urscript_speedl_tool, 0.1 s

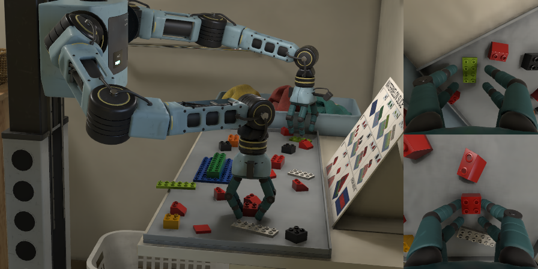R 119 535 1372, 0 100 0, 99 0 -14, 27, tips 19 -20 132, 19 23 131, -19 21 131, -19 -21 131. L 322 509 2005, 0 100 0, -56 0 -83, 46, tips 18 31 131, 19 -31 131, -19 -31 131, -19 31 131. Base. Camera 559, 1 26 97, 100 -3 0

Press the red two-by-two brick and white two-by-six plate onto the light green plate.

speedl(in_tool([0.000, 0.000, 0.000, 0.00, 0.00, 0.00]), a=5) # right
rq_move(235) # right
set_thumb([0.000, 0.011, 0.001]) # right
set_index([0.000, 0.000, 0.000]) # right
set_middle([0.000, -0.015, 0.000]) # right
set_ring([0.000, 0.015, 0.000]) # right
speedl(in_tool([0.000, 0.000, 0.000, 0.00, 0.00, 0.00]), a=5) # left
rq_move(151) # left
set_thumb([0.000, 0.000, 0.000]) # left
set_index([0.000, 0.000, 0.000]) # left
set_middle([0.000, 0.000, 0.000]) # left
set_ring([0.000, 0.000, 0.000]) # left
set_base([0.000, 0.000, 0.00])
